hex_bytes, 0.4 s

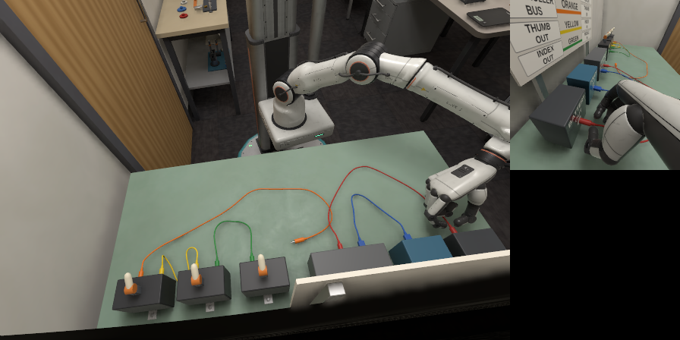R 488 714 258, 4 86 -52, -100 0 -7, 8, tips 24 46 155, 25 88 157, 9 62 105, -14 58 93, -31 55 84. Base. Camera 748, -8 82 56, 100 9 0

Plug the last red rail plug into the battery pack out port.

7F27F881E800800800FF78088497FD7F57A4804800800800800800800800800800800800800
